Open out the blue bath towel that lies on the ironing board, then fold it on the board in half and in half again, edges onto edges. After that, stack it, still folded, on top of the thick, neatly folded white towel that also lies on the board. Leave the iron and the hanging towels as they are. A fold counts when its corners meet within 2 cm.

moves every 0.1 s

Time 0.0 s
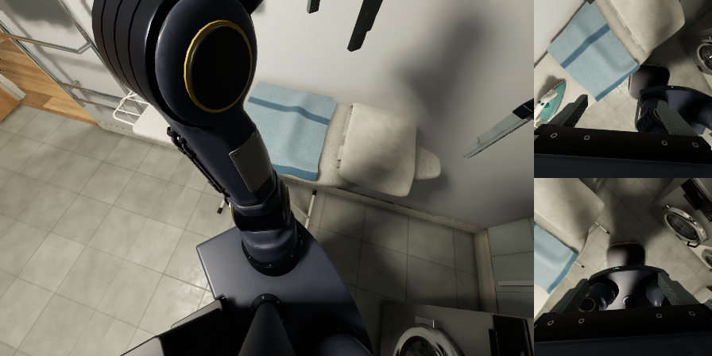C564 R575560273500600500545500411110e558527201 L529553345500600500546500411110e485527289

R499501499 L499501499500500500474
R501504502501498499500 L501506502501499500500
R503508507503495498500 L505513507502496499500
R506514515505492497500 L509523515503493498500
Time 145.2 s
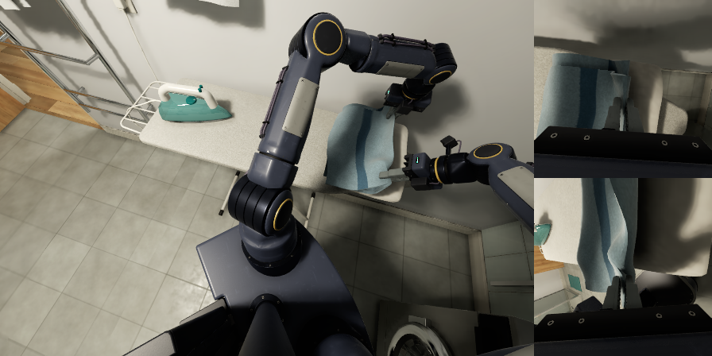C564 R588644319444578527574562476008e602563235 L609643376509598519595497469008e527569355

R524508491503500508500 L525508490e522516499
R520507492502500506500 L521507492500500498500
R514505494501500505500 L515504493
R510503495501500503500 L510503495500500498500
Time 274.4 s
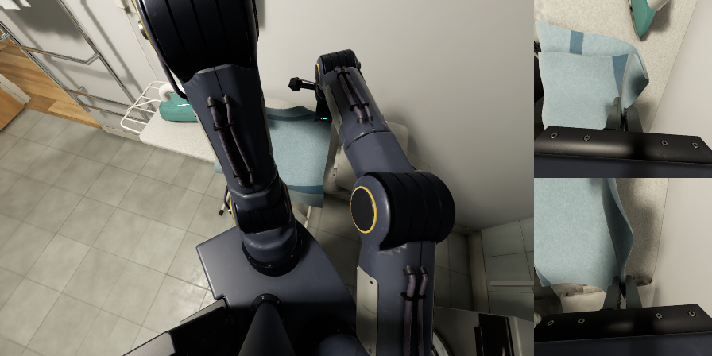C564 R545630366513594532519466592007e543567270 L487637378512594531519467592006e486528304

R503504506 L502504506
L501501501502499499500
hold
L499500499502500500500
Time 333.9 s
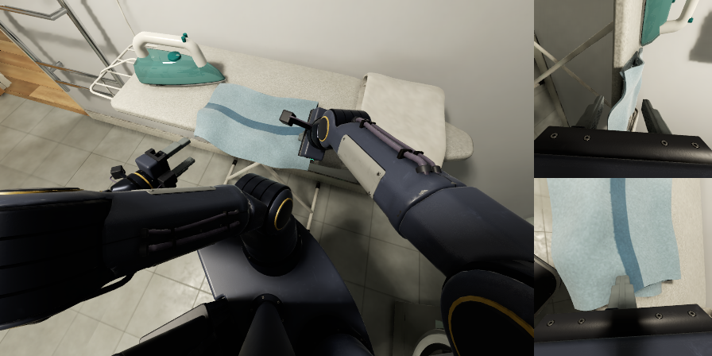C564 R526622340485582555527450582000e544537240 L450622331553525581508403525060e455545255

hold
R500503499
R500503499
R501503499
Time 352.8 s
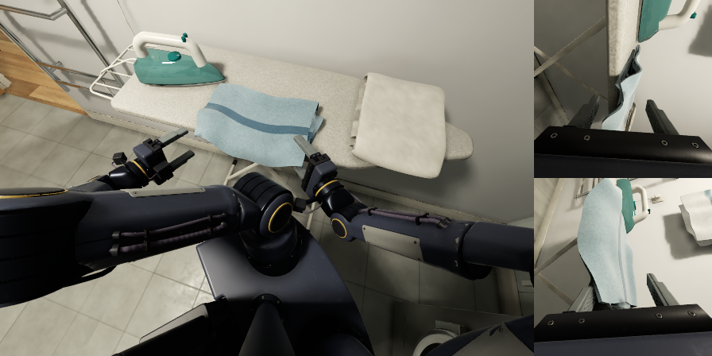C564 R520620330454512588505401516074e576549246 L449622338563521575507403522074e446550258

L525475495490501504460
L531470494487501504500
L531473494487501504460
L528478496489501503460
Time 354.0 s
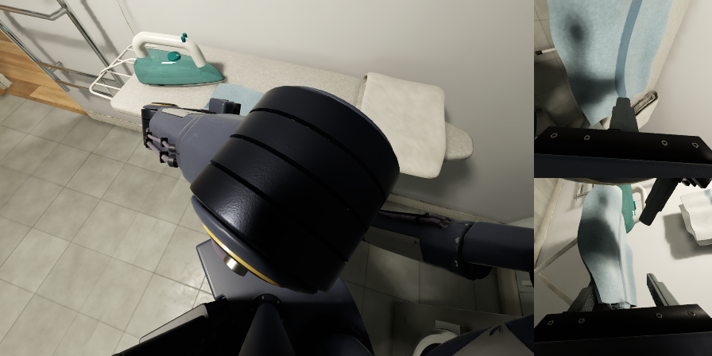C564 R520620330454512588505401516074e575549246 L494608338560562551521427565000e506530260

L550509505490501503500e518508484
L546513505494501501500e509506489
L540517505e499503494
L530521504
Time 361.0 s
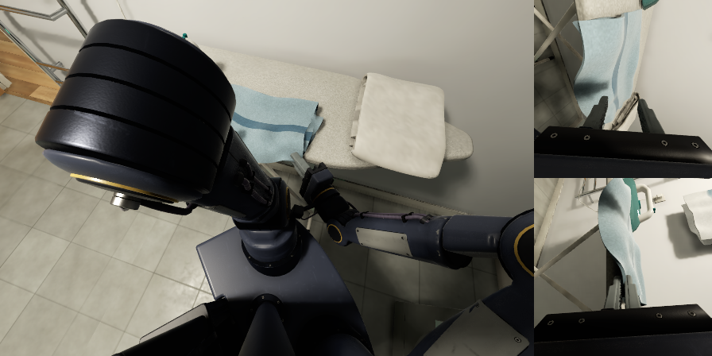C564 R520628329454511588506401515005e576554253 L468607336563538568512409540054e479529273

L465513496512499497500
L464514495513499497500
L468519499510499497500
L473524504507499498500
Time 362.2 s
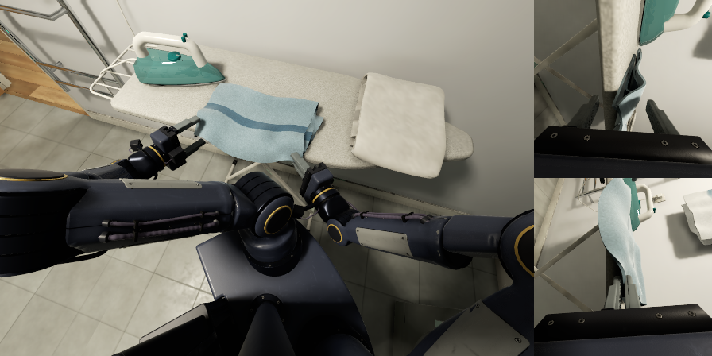C564 R520628329454511588506401515005e576554252 L454626351564519575506402520074e439554264

L505499506
L502500501
hold
hold
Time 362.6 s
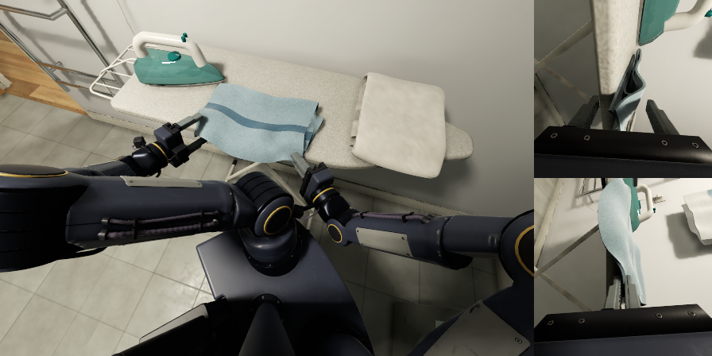C564 R520628329454511588506401515005e576554252 L455626353563519575506402520074e439554265

R499502498 L499496498500500500460
R499501497 L499492498500500500460
R499501497 L499494497500500500460
L499499496
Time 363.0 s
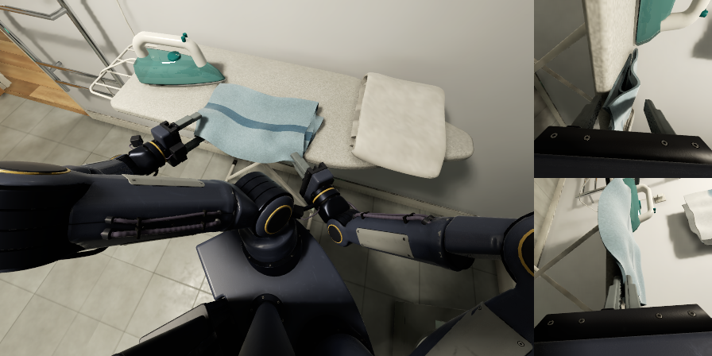C564 R520628329454512588505401516005e576553252 L455623352563519575506402520060e441552265

L499504496501500500460
L499508496501500500460
L500510497500500500461
L500510497
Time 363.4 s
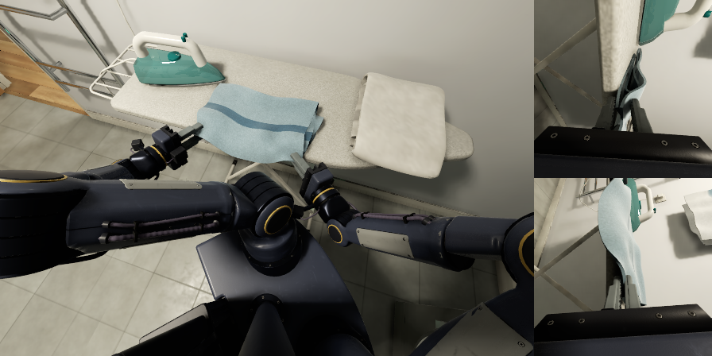C564 R520628329454512588505401516005e576553252 L454626351563519575506402519017e439554264

L500507498
L500504499
L500502499
hold
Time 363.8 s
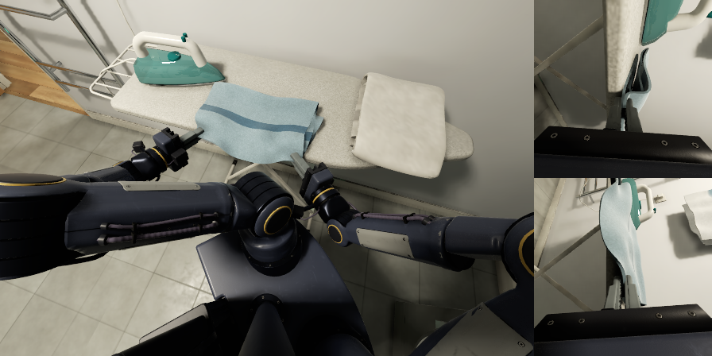C564 R520628329454512588505401516005e576553252 L454628351563519575506402520005e438556263

hold
hold
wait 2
R501493498498500500500 L500493498
R502484497497500501500 L500483498499500501500
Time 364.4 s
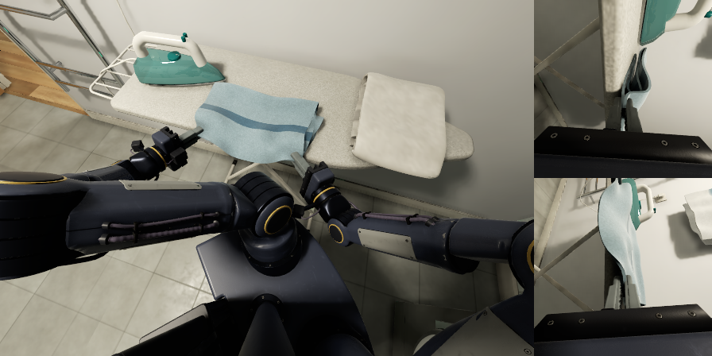C564 R520626329454513588506402517005e576552250 L454626350563519575506402520005e439555263

R505473496495500502500 L501472497497500501500e528470508
R508466496494500502500 L502465496497500501500e536465511
R510463495494499502500 L504463495496500501500
R510463495495499502500 L505462496496500501500
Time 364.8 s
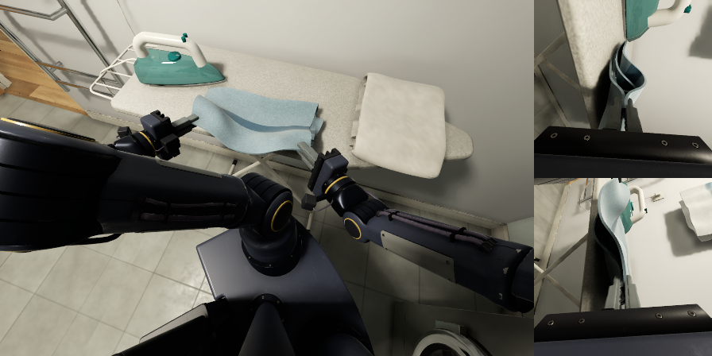C564 R523611327453519586509404526005e577542235 L455611349563526574509404526005e454541267

R511463495495500502500 L507462496496500502500
R511463495495500502500 L507462496496500501500
R511463494495500502500 L507462496495500501500
R510463494494500501500 L507462495495501501500
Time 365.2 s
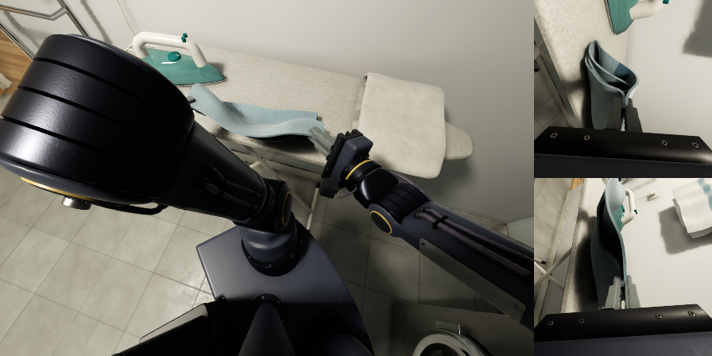C564 R527595325453524585511406533005e580537218 L458594348561533571511407534005e473531273

R509467494495500501500 L506466495496501501500
R507474495496500501500 L505471496497500500500
R506475496497500502500 L504472496497500501500
R507471496497500502500 L504471495497500501500
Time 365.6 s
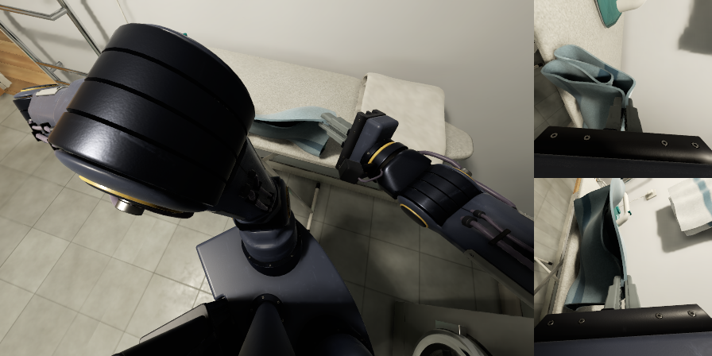C564 R530582323453529583512409539005e593542209 L459581346561538569513409539005e485528271

R507467495497500502500e546540502 L504469495498500501500e518499492
R507463493e527527500 L504465494498500500500
R502463491498499501500e514515500 L503463493498500500500
R503462491e508509500 L502462492498500500500
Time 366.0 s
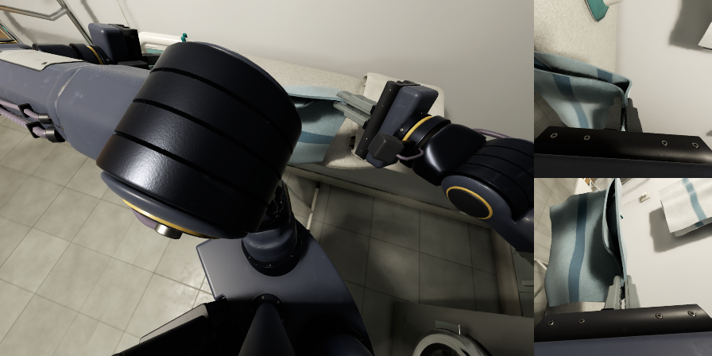C564 R533568321452531582514410542005e607555209 L461568344561541568513410542005e492528267

R503462492498500501500e502503501 L502462492
R503461492498500501500e499500501 L503462492499501500500e502504487
R502462492498500501500e497497502 L503463492498501501500e494507479
R502461491498500501500 L502461492498500501500e488508476
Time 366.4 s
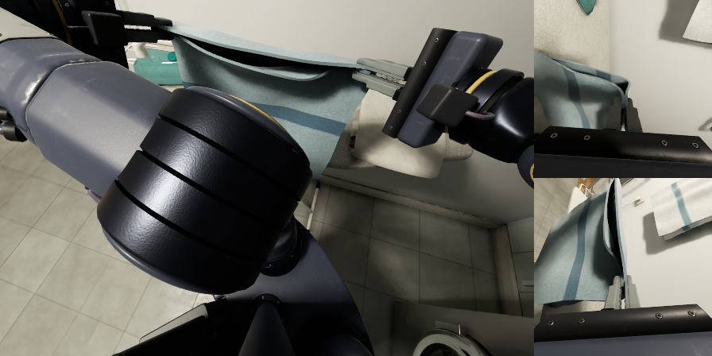C564 R534549317452533581515412545005e607555210 L462549341560544567515412544005e493530261

R503462491 L501463492498500500500e486508480
R503464492499500500500 L502464493498500500500e487506488
R503469494498500501500 L502469494e487505492
R502475495 L501475495499500500500e488504495
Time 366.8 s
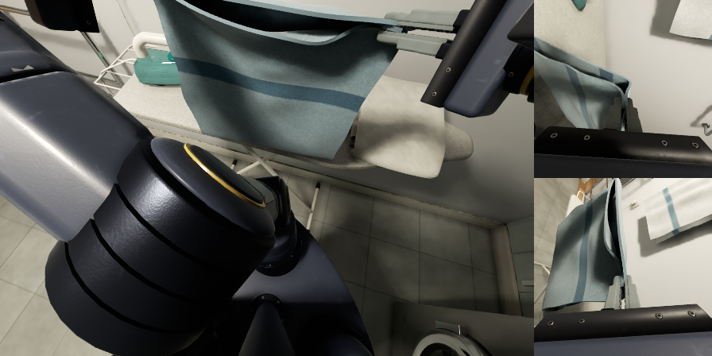C564 R536536315451534580515413546005e604553211 L463535338560546566515413546005e488533255

R502481496 L501482495e489503496
R501490497 L500490497e493502498
Le497501499
R500500499
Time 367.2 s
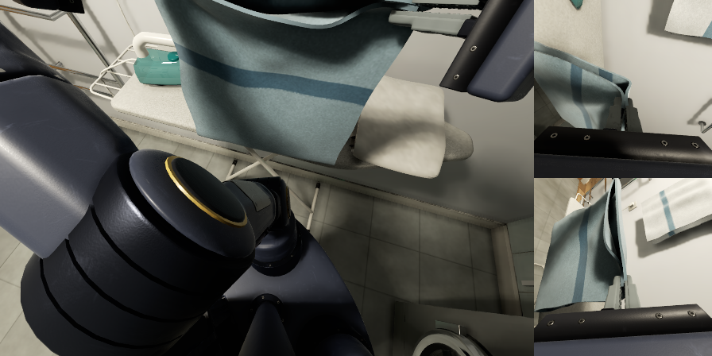C563 R536530313451534580515413547005e603551211 L463530337560546566515413547005e485534254

R501501500499500500500
hold
R500501499
hold
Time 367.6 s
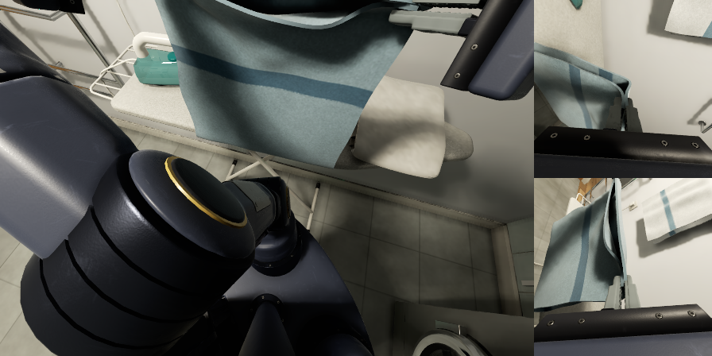C564 R536530314451535580515413547005e603551212 L463530337560546566515413547005e485534254

hold
hold
hold
hold
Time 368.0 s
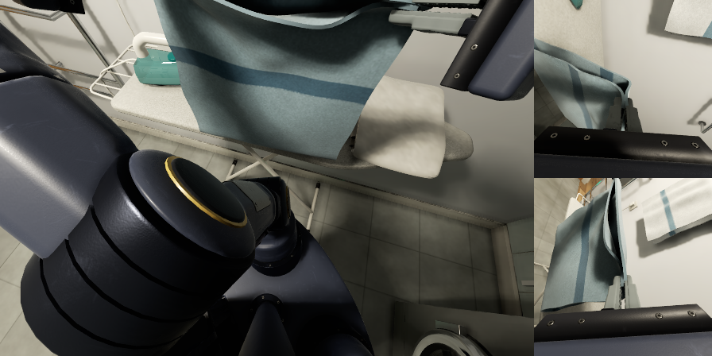C564 R536530314451535580515413547005e602551212 L463530337560546566515413547005e485534254

hold
hold
hold
hold
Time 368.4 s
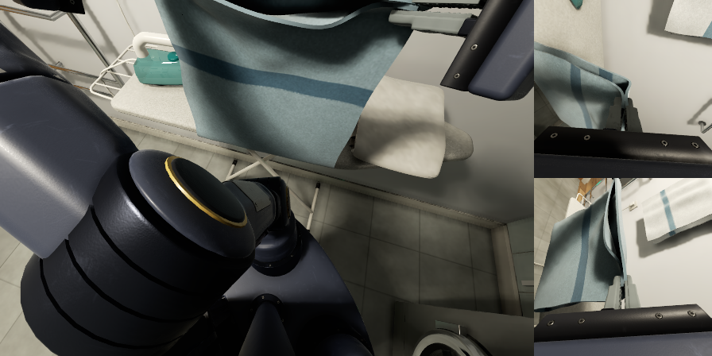C564 R536530314451535580515413547005e602551212 L463530337560546566515413547005e485534254

hold
hold
hold
hold
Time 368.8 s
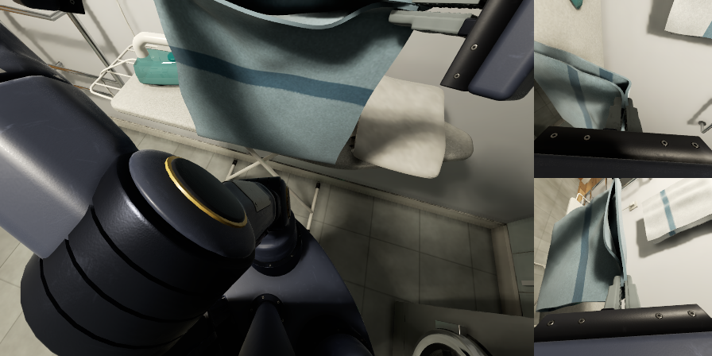C564 R536530314451535580515413547005e603551212 L463530337560546566515413547005e485534254

hold
hold
hold
hold
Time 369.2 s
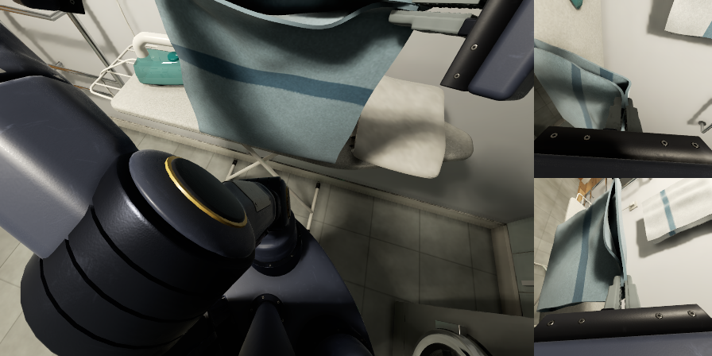C564 R536530314451535580515413547005e603551212 L463530337560546566515413547005e485534254

hold
hold
hold
hold
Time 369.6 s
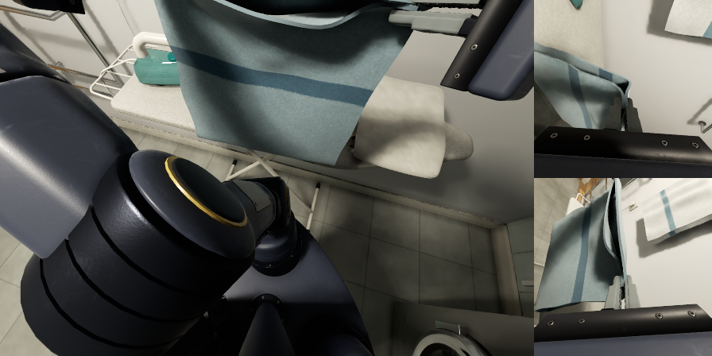C564 R536530314451535580515413547005e603551212 L463530337560546566515413547005e485534254

hold
hold
hold
hold
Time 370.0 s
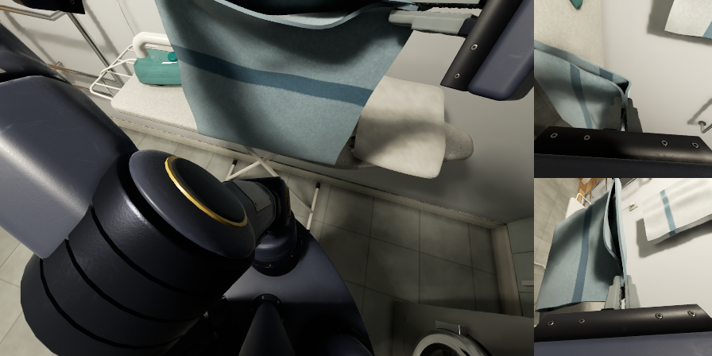C564 R536530314451535580515413547005e603551212 L463530337560546566515413547005e485534254

hold
hold
hold
hold
hold
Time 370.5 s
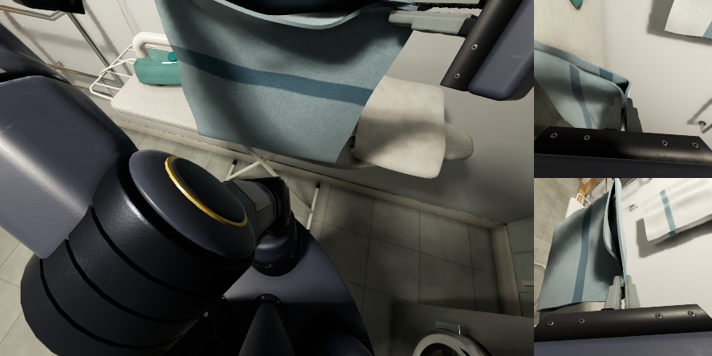C564 R536530314451535580515413547005e603551212 L463530337560546566515413547005e485534254

hold
hold
hold
hold
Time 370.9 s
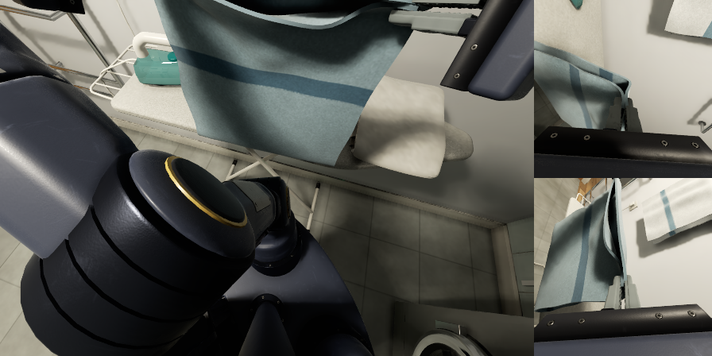C564 R536530314451535580515413547005e603551212 L463530337560546566515413547005e485534254

hold
hold
hold
hold
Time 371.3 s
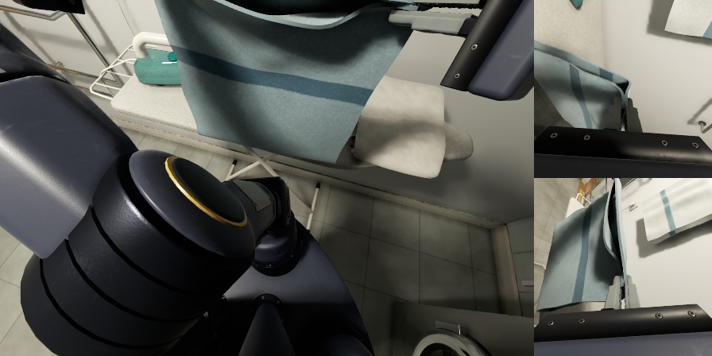C564 R536530314451535580515413547005e603551212 L463530337560546566515413547005e485534254

hold
hold
hold
Le507495508
Le516491518
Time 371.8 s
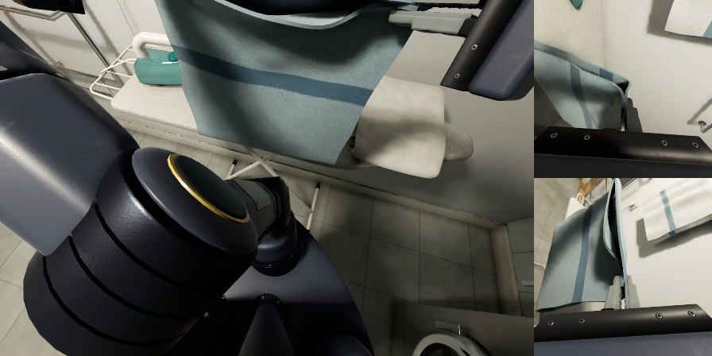C563 R536530314451535580515413547005e603551212 L463530337560546566515413547005e486533255

Le520489524
Le519489527
Le517490527
Le514493525
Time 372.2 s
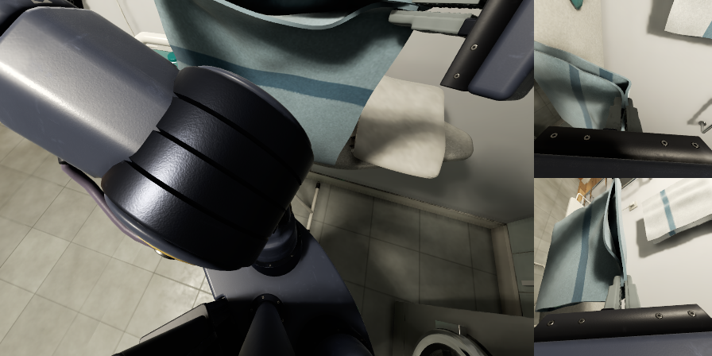C564 R536530314451535580515413547005e602551212 L463530337560546566515413547005e494529265

R500505497501500500500 L499505497
R499509493 L499509493501500499500
R498515488503500499500 L498515489503500499500e498505480
R498521486504500499500 L497521486504500499500e495509470
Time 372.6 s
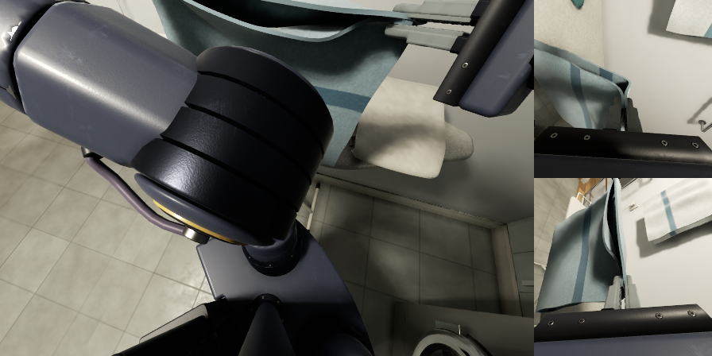C564 R536534311452533581515412545005e604552208 L463534335560544567514412545005e496529264

R498525488505500499500 L498525488504500499500e494511469
R499527494505500498500 L499527493505500499500e500506483
R501527500505500498500 L500527500505500498500e506500499
R503525507506500498500 L501525507505500498500e505498503
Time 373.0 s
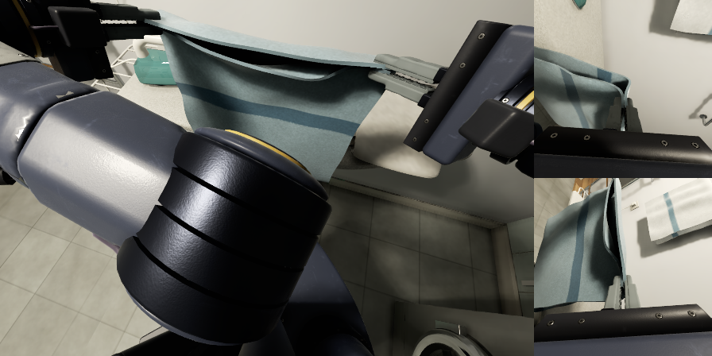C563 R535545309453528583513409538005e607555201 L463545332562537570512408538005e496531257

R505519514505500499500 L504519515505500499500e498501498
R507512521504500499500 L506512521504500499500e496501498
R508507525503500499500 L507507525
R509505526 L508505526502500499500
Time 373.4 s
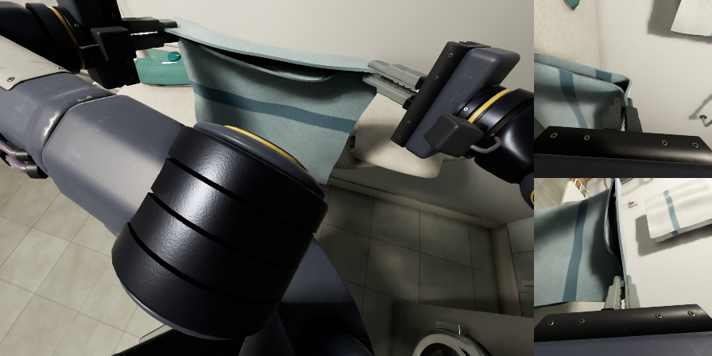C563 R538551317453525585511406533005e609558206 L465550340562533571511406533005e495531258

R509504527 L508505527
R509504526 L508504526
R509505526 L508505526
R508506525 L507506525
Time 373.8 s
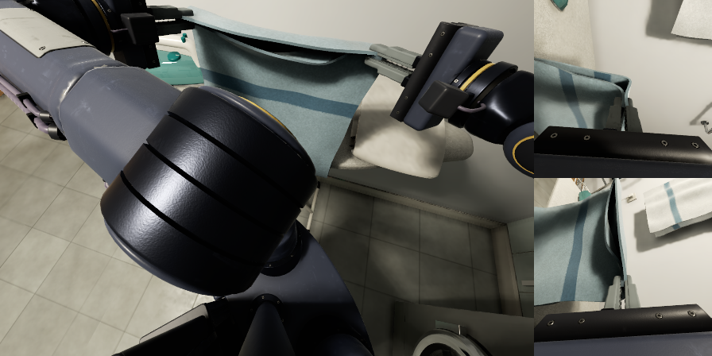C564 R542553329453525585511406533005e610561216 L469552352563532571511406532005e493530262

R508507525 L507507524
R509508525 L507508525
R508511524 L507511524e498496514
R508513523 L507513523
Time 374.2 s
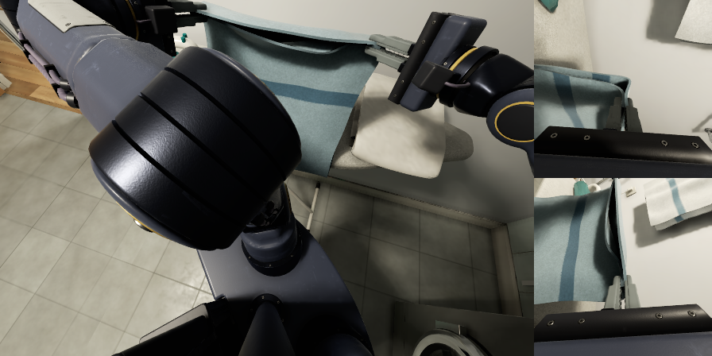C564 R545556340453525585511406533005e610566225 L473556363563532571511406532005e492528267

R507514520 L506514520
R506513517 L505513517
R505511512 L504511512
R504509508 L503509509
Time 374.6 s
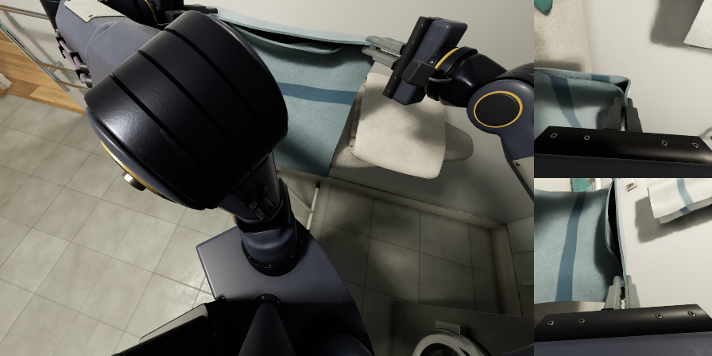C564 R548562348453525585511406533005e610571232 L475561371563531571510406532005e490527272

R501505503 L501505504
R500501500
hold
hold
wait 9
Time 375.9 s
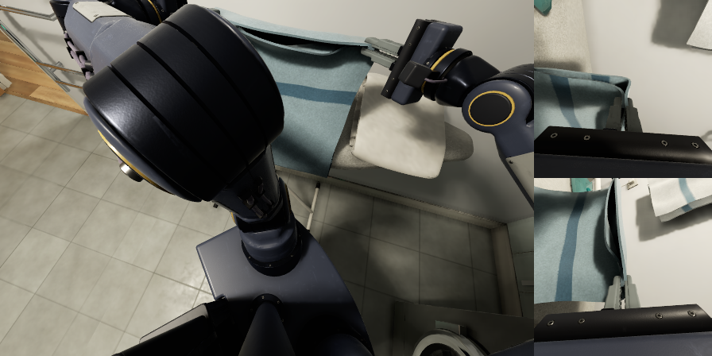C564 R548563349453524585511406533005e610572233 L476563373562531571510406532005e489527273

R501505502 L501505502
R503511506 L502511506
R505518511501500500500e503515510 L504518512
R506523514e502517512 L505522515
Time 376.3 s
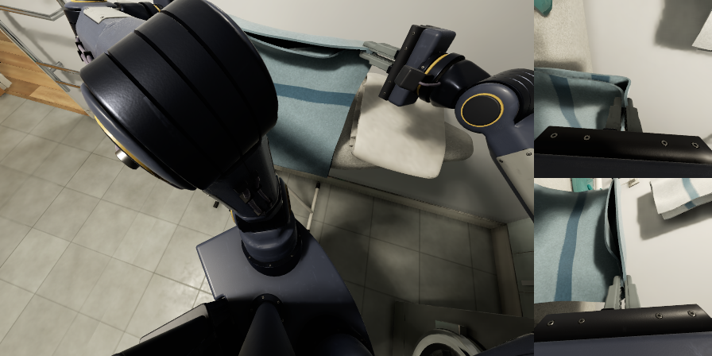C564 R550567352453524585511406533005e611575235 L477567376563531571510406532005e488527276

R506525516e501518512 L506525516
R506524516e500518513 L506525515
R506523516e500518513 L505523515
R506524516e499519514 L506524516
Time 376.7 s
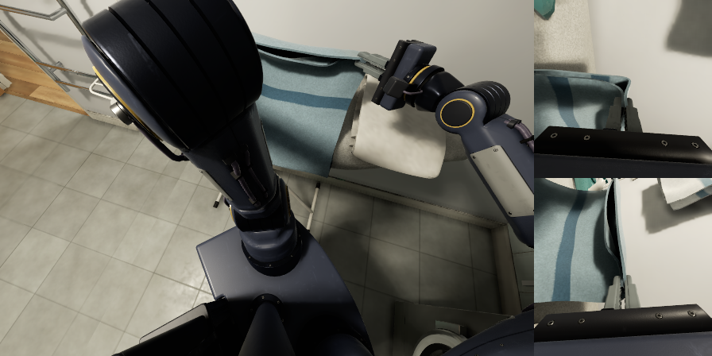C564 R552578360453524585511406533005e611583241 L480578383563531571510406532005e486526285

R506524516 L506524516
R506525516 L505525516
R505524515 L505524516
R504523512 L503524513
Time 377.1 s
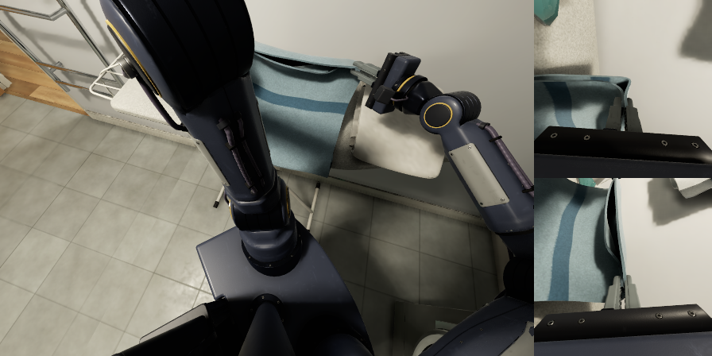C564 R555587366453524585511406533005e610592246 L482587390563531571510406532005e484527296

R500521500 L500521499
R496518486 L495517485
R493512475 L492511475
R492508471 L491508471
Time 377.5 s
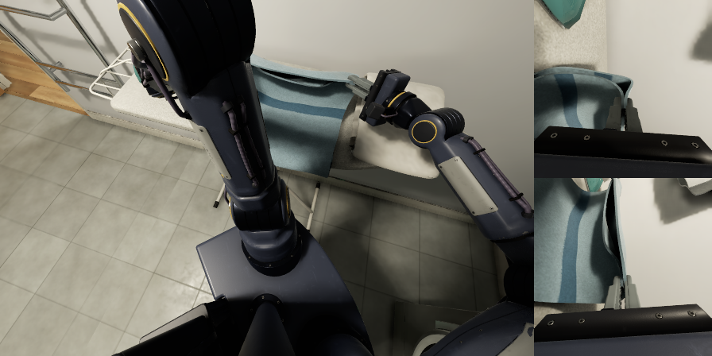C564 R554596363453524585511406532005e613593242 L481596387562531572510406532005e484528300

R491506470 L490507471
R490507470 L490508471500500500500
R491509471501500499500 L491508471501500500500
R490509472502500499500 L491509471
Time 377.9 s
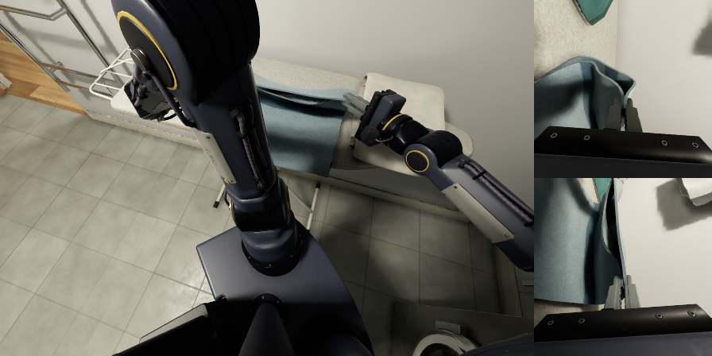C564 R550598353453524585511406532005e615581233 L478598376562531572510406532005e485527297

R489510471 L491510471502500499500
R489511471502499499500 L490511472
R491512473 L491513473502501499500
R492514474502500500500 L492515474502501499500
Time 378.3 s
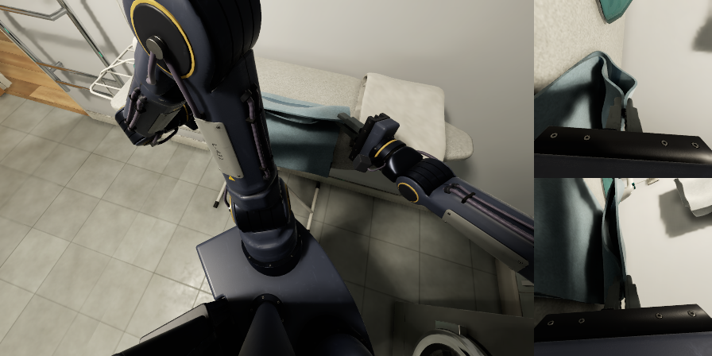C564 R546603340453522585510405530005e605559226 L474603363562529573509405529005e486528304

R493517476503500499500 L492517476502500499500
R494519477503500499500 L493519477503500499500e490521555
R494519480503500499500 L494520480503501499500e484525551
R495518483503500499500 L494518483502501499500
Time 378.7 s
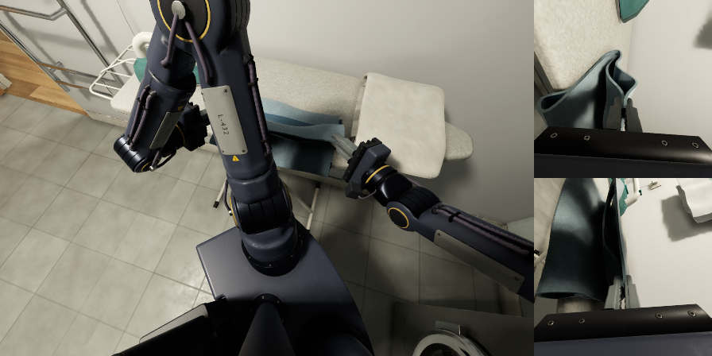C564 R543611330454519586509404527005e600553224 L471611354562526574509404526005e482536324

R495514486 L495515486502501499500
R497510489 L497511489e485513515
R499506494501500500500 Le491504503
L499502497501500500500
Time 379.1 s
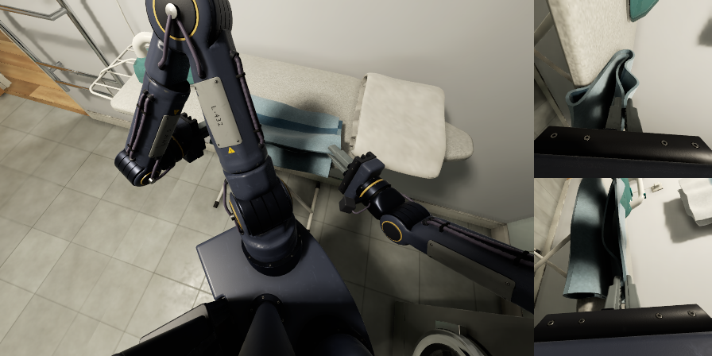C564 R542615326454519587509404525005e600553225 L469615350563524574508403525005e475542332

L500501499
hold
hold
R500500498
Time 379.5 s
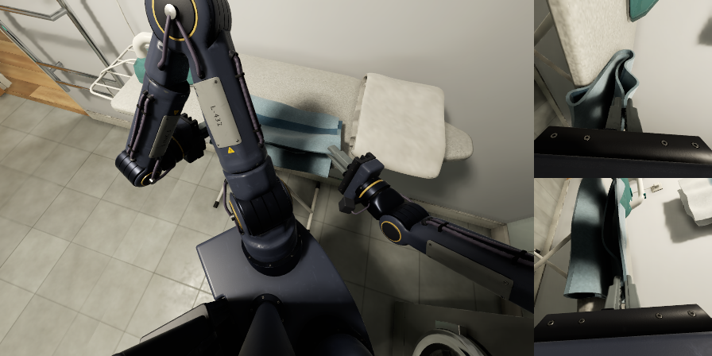C564 R542616326454518587509404525005e600554226 L469615350563524574508403524005e475543333

R499501497501500499500 L499502498
R498504496502500499500 L497504496502500499500e493502498
R496507494503500499500 L496506494503500499500e485504496
R495510492504500499500 L495509492504500499500e480506496
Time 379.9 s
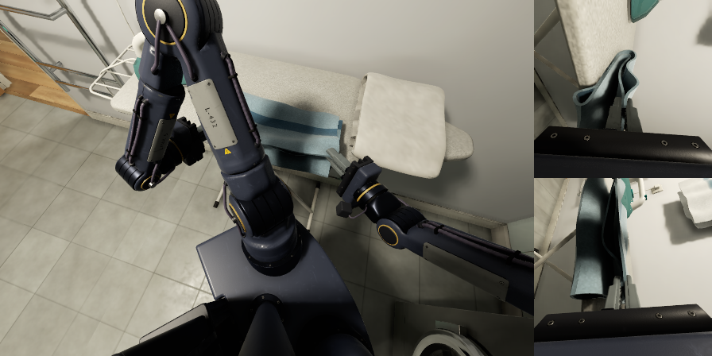C564 R541617325454516587507403522005e599554227 L468617348563521575507403522005e472544332

R495511491504500499500 L495511491504500499500e477508497
R496511491504500499500 L496511491503500499500e478508496
R497509493504500499500 L497509493503500499500e483506496
R499507494503500499500 L498507494503500499500e486506497
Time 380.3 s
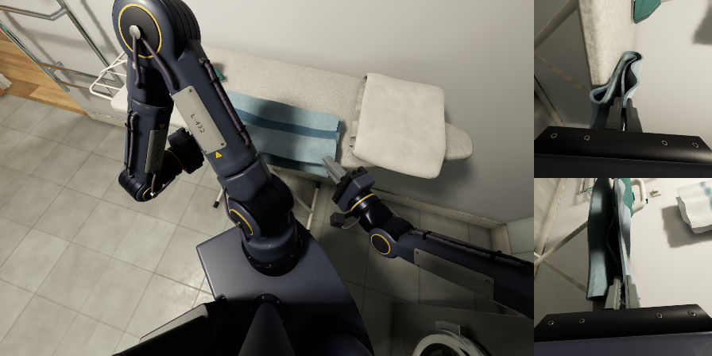C564 R539621322454513588506402517005e600556230 L467621345563517576505402517005e462547331

R499505496502500499500 L499505496
hold
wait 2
L499500499501500500500
hold
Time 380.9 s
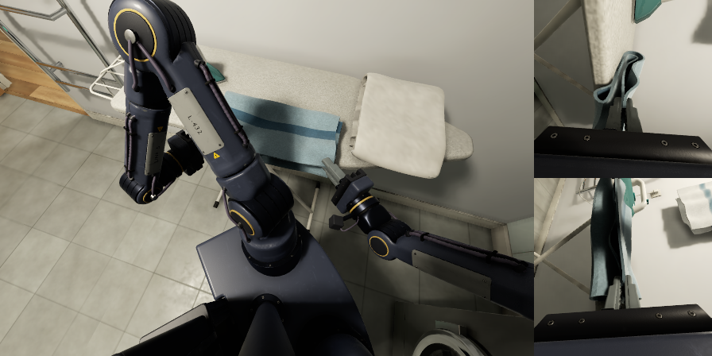C564 R539622321454512588505401516005e600557231 L466622345563516576505401516005e460549331

hold
R500500498
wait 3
R500501499500500500511 L500501498500500500511
hold
R500500499 L500500499
